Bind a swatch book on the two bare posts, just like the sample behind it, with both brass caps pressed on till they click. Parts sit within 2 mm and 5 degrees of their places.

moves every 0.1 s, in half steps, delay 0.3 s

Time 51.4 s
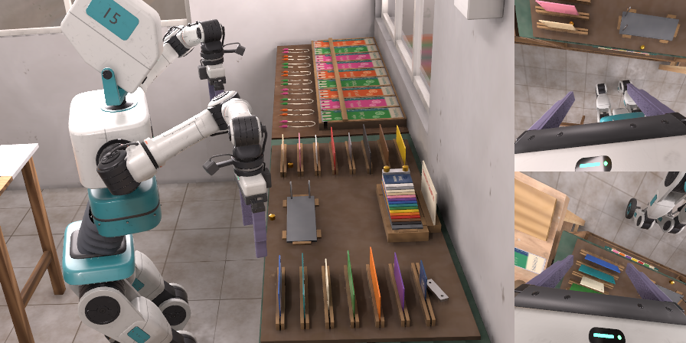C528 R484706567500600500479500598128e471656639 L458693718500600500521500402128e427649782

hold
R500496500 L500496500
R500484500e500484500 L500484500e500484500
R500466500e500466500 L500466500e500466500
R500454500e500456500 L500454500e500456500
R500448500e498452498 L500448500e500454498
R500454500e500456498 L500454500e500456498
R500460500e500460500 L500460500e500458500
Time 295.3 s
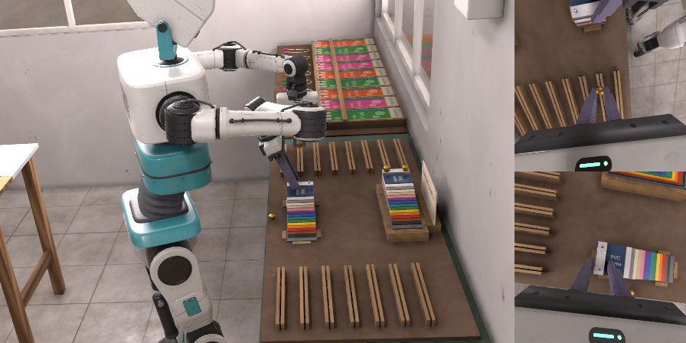C528 R513741696537593498495500400036e521663631 L519731742500600500400500506017e465669794

R485498479494466506500
R485500481492466508500
R485502481494466508500
R483502479494466508500
R483500479494464508500
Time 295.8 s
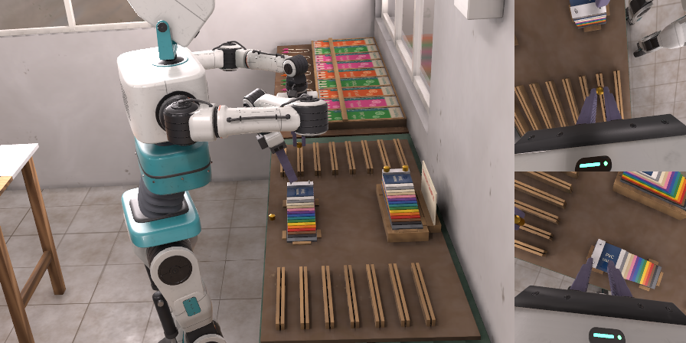C528 R510735692533594503520496402036e522657624 L519731742500600500400500506017e465669794

R485500479494464508500
R485502479494466508500
R485502479494466508500
R483500477492464508500
R483500477492464508500
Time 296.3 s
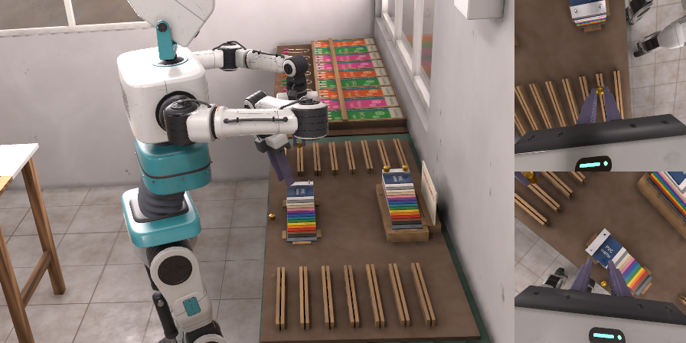C528 R506735686524597506552493415036e521656615 L519731742500600500400500506017e465669794

R485500479494466508500e495488476
R485500477494466508500
R483500477494466508500
R485502477494466508500
R485500477494464508500
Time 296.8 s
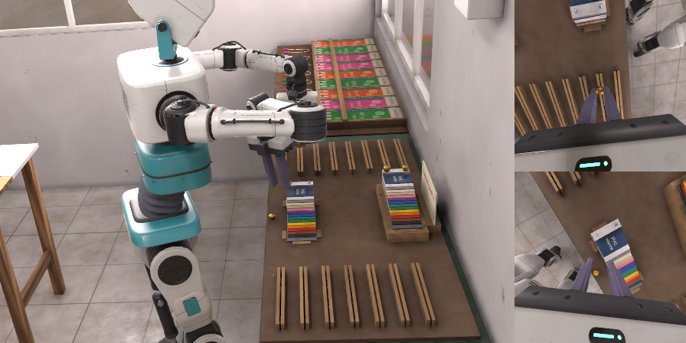C528 R501735680515599507578492438036e519654607 L519731742500600500400500506017e465669794

R485500479494464508500
R485504479494466508500
R485514479494466508500
R487522480494468506500
R491522484494478504500
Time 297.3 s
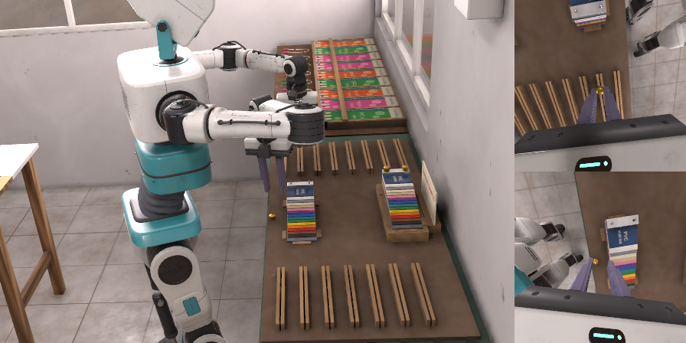C528 R497735674506600504595496469036e517653601 L519731742500600500400500506017e465669794

R492516488496486504500
R496508494
hold
hold
R500514506
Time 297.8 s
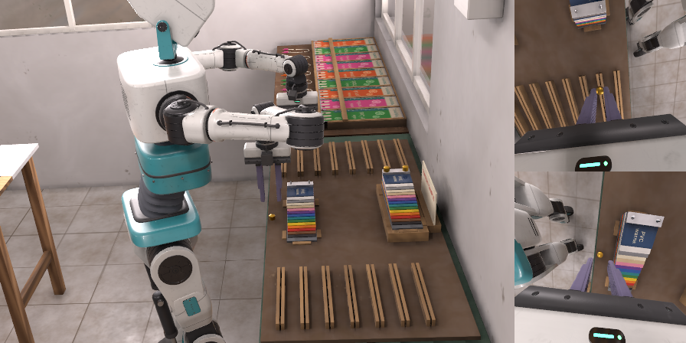C528 R494740669500600500600500494036e517655600 L519731742500600500400500506017e465669794

R500528510e507512516
R500542508e506518514
R502552506e504526512 Le502494500
R500550502
R500542500
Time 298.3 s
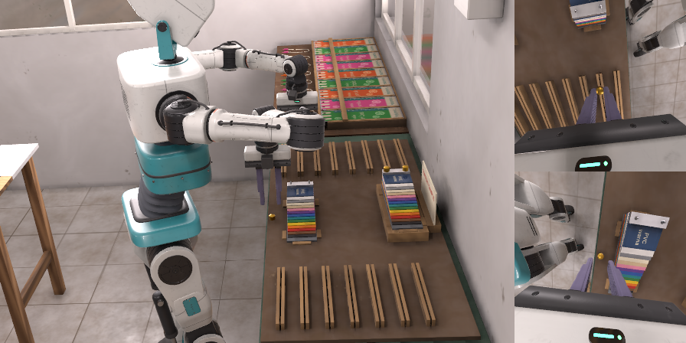C528 R494743670500600499600500494036e518657602 L519731742500600500400500506017e465669794

R500526500
R500512500
hold
R500502500
R500500500500500498464
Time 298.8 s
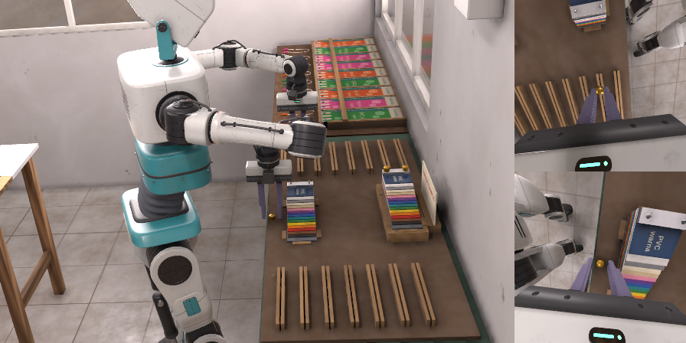C528 R494755670500600499600500494036e518663604 L519731742500600500400500506017e466668795

hold
hold
hold
hold
hold
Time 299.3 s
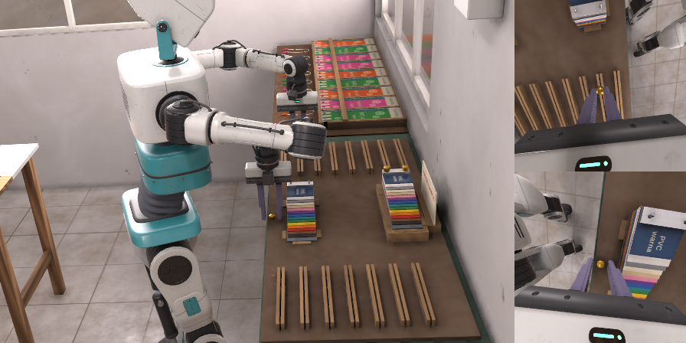C528 R494756670501600499600499494036e518664604 L519731742500600500400500506017e466668795

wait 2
R502482500
R504460502
R512436514
R523422533
R540434553500498502500e511458536
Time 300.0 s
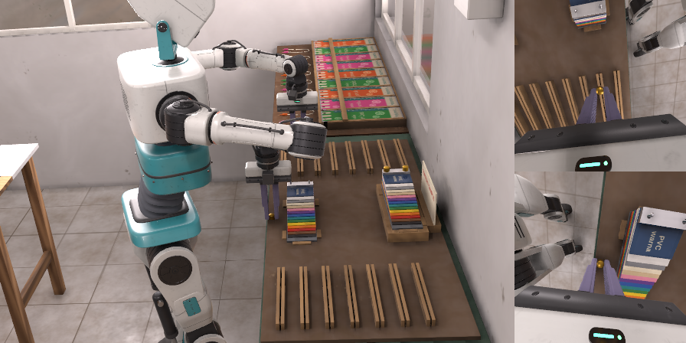C528 R494754670501600500600499494017e518663604 L519731742500600500400500506017e466668795

R554458568
R552480566500500500500
R542494555
R529498537
R515500521
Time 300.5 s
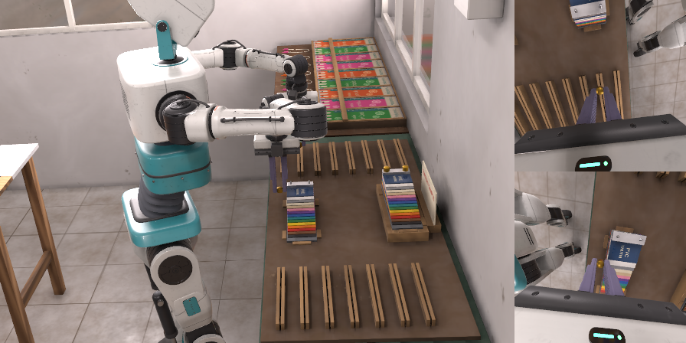C528 R502737682500600499600500495017e520653611 L519731742500600500400500506017e466668795

R508500508
R502500502
hold
hold
hold
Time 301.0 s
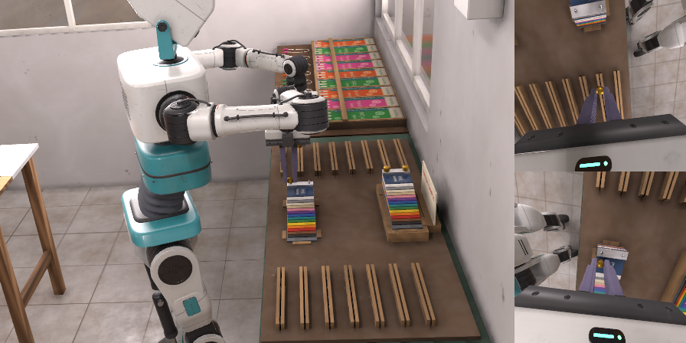C528 R509737691500600500600500495017e521653619 L519731742500600500400500506017e466668795

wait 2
R502502508
R501502518
R501502524
R501502522
R502506514
R500508506
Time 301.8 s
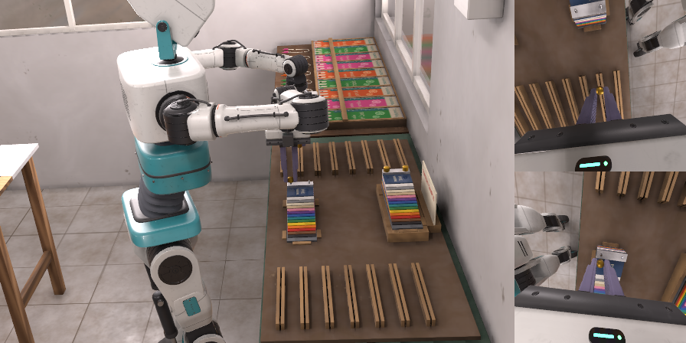C528 R509737693500600500600500495017e521654620 L519731742500600500400500506017e465668795

R500510502
R500510500
R500508500
hold
hold
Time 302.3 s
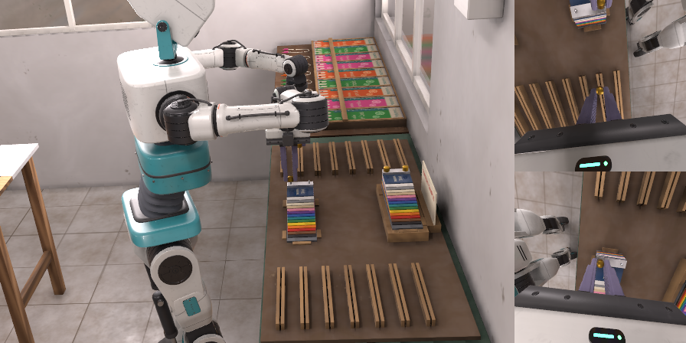C528 R510739696500600500600500495017e522655624 L519731742500600500400500506017e465668795

hold
R502502500
R500508500
R500512500
R500512500
R500514500
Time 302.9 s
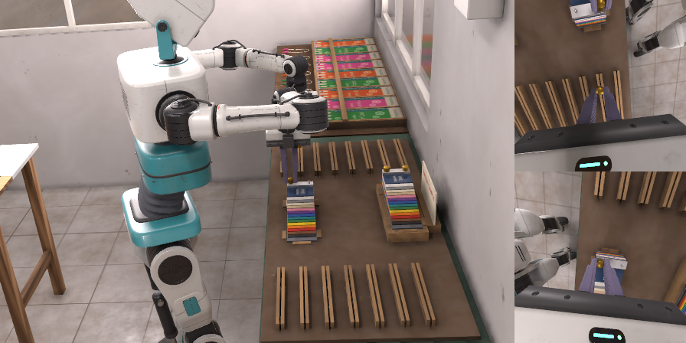C528 R510740696500600500600500495017e522655624 L519731742500600500400500506017e465668795

hold
R500510500
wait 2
R500502500
R500498500
R500496500
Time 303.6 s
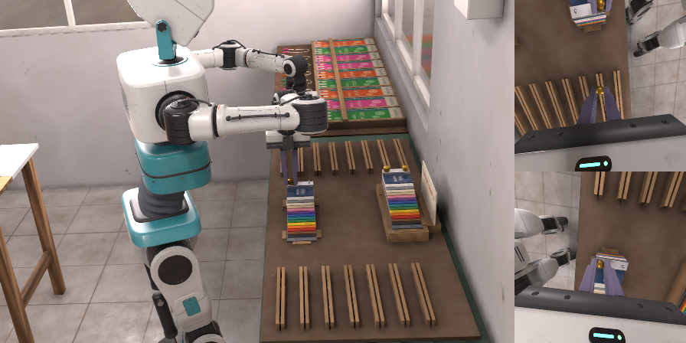C528 R510741696500600500600500495017e522656624 L519731742500600500400500506017e465668795

R500494500
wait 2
R500498500
R500500500500500500515
R500500500
hold
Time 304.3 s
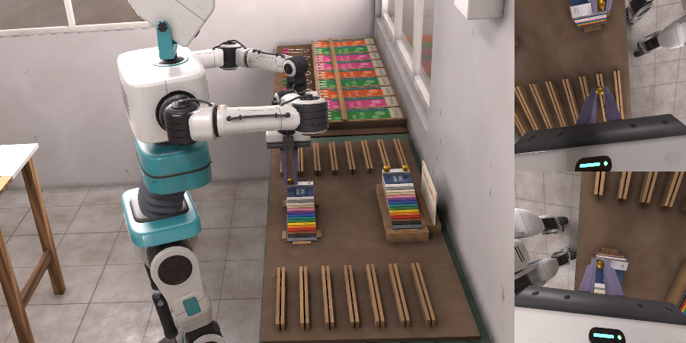C528 R510741696500600500600500495017e522656624 L519731742500600500400500506017e465668795

hold
hold
hold
hold
hold
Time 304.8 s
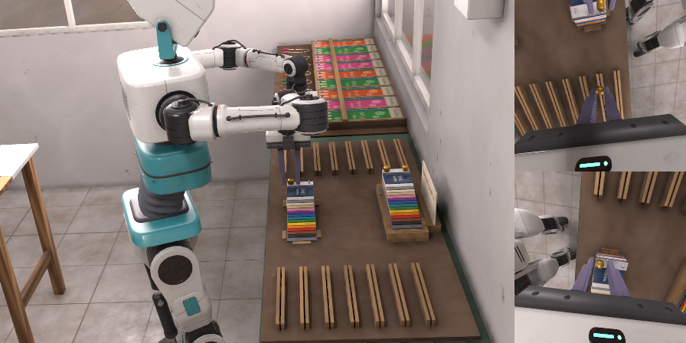C528 R510741696500600500600500495032e522656624 L519731742500600500400500506017e465668795

R502464492
R503430478
R508426452e492454446
R513440426 L500500498
R515466408 L501502484
R515488398 L501504466
R516498396 L504506438
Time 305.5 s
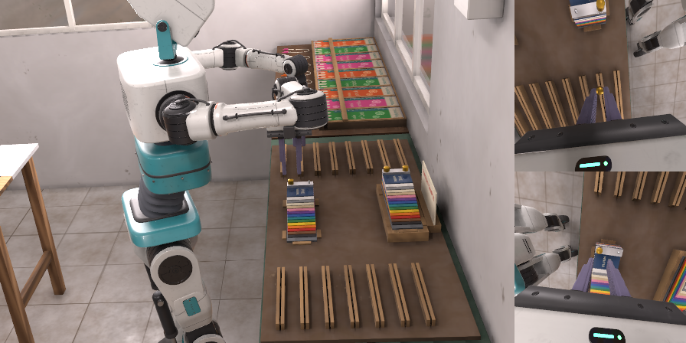C528 R511728688500600500600500495032e521650617 L519731742500600500400500506017e465668795

R518500397 L507508414
R518502397 L507510402
R518502397 L507510398
R518500397 L506510396
R516500396 L505510398
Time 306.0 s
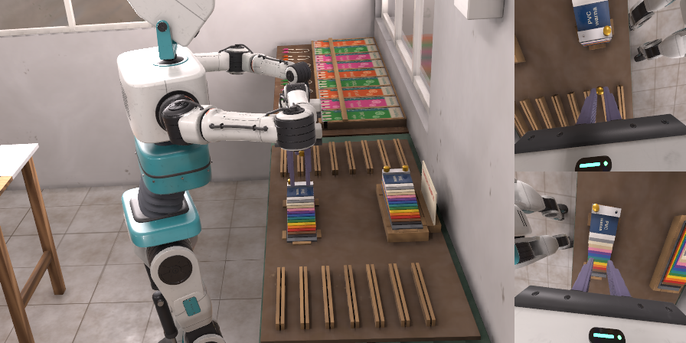C528 R516725660500600500600500495032e511649588 L521733726500600500400500506017e472670786

R515500402 L507510406
R515500412 L507508418e520500431
R512500432 L504506438e514496448
R508500452 L503504458
R505500474 L503502480
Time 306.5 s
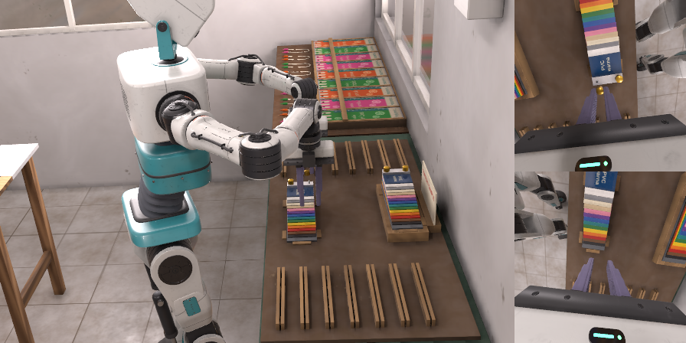C528 R521725632500600500600500495032e491653565 L523736699499600501400499506017e482672764

R502500490 L500500494
hold
hold
L500500500
hold
hold
